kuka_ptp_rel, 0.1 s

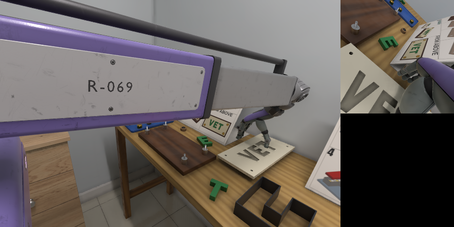R joints 4 82 301 30 -85 -97, 808 38 59, 0 -13 -99, -1 99 -13, 92, tips 15 -7 122, 21 101 120, 4 101 123, -12 102 119, -28 100 99. Torso joints 701. Base. Camera 186 -230 391, 59 73 -36, 78 -62 2

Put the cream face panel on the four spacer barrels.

PTP_REL {A1 0.05, A2 -0.49, A3 2.0, A4 -0.03, A5 0.31, A6 -0.40}
GRIP(92.8)
